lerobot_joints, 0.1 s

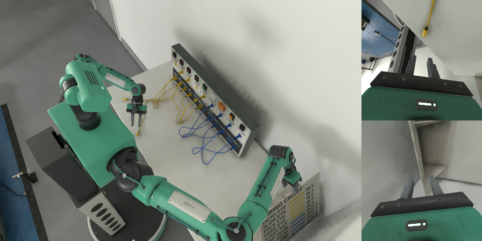R joints 119 74 -123 93 66 -88 23, 570 -652 1093, 11 -51 -85, 11 86 -50, 44. L joints 51 60 -79 128 101 -74 -81, 298 164 907, -50 -42 -76, 64 -77 0, 30. Torso joints 691. Base. Camera -26 -627 2127, 37 43 -82, 77 -64 0
{"right_j1.pos": 118.8, "right_j2.pos": 74.2, "right_j3.pos": -122.6, "right_j4.pos": 93.1, "right_j5.pos": 65.9, "right_j6.pos": -88.0, "right_j7.pos": 22.9, "right_grip.pos": 40, "left_j1.pos": 51.2, "left_j2.pos": 59.6, "left_j3.pos": -79.1, "left_j4.pos": 127.6, "left_j5.pos": 100.7, "left_j6.pos": -73.6, "left_j7.pos": -80.7, "left_grip.pos": 28, "t1.pos": 691.3, "forward.pos": 0.0, "left.pos": 0.0, "turn_left.pos": 0.0}

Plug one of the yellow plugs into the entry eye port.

{"right_j1.pos": 118.8, "right_j2.pos": 74.1, "right_j3.pos": -122.6, "right_j4.pos": 93.1, "right_j5.pos": 65.9, "right_j6.pos": -88.0, "right_j7.pos": 22.9, "right_grip.pos": 40, "left_j1.pos": 50.5, "left_j2.pos": 59.1, "left_j3.pos": -79.6, "left_j4.pos": 126.7, "left_j5.pos": 99.8, "left_j6.pos": -73.4, "left_j7.pos": -81.4, "left_grip.pos": 28, "t1.pos": 691.2, "forward.pos": 0.0, "left.pos": 0.0, "turn_left.pos": 0.0}
